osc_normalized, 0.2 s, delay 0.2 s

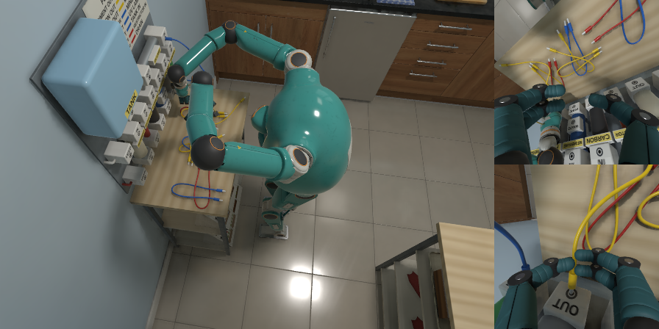R 534 -204 958, 7 -32 -94, -12 94 -33, 0, tips 0 -11 130, 12 6 132, -12 4 130. L 395 28 1132, 21 -15 -97, 58 82 0, 30, tips 0 25 129, 12 -23 130, -12 -23 131. Base. Camera 94 749 2109, 7 -48 -88, -99 -15 0

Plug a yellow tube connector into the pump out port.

[0.009, -0.005, 0.000, 0.000, 0.000, 0.000, 1.00, 0.000, 0.000, 0.000, 0.000, 0.000, 0.000, 0.000, 0.000, 0.000, 0.000, 0.000, 0.000, 0.000, 0.000, 0.000, 0.51, 0.000, 0.000, 0.000, 0.000, 0.000, 0.000, 0.000, 0.000, 0.000, 0.000, 0.000, 0.000]
